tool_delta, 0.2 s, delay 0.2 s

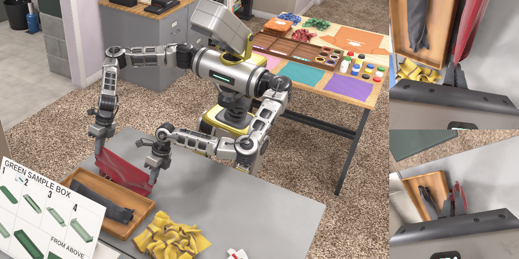R -333 1033 1232, -21 95 -22, 45 29 84, 6. L -107 1058 1094, -22 95 -21, 45 29 85, 4. Base. Camera 1952, 3 59 80, 100 -5 0

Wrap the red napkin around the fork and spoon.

R499520514507498500497 L498520510507497501499 B500500500
